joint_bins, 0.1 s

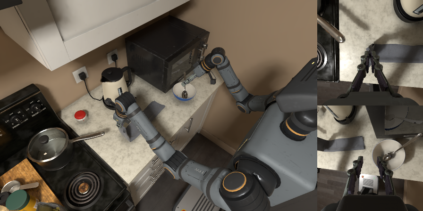R joints 23 27 121 43 -108 25, 526 -233 1105, 45 24 -86, 3 -97 -25, 40. L joints 40 -6 86 -7 -110 8, 627 182 1041, 27 2 -96, 13 -99 2, 4. Torso joints 785. Camera 181 463 1816, 38 -50 -78, -76 -65 4

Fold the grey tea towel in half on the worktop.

128 128 128 128 128 128 96 136 121 118 124 126 133 0 128
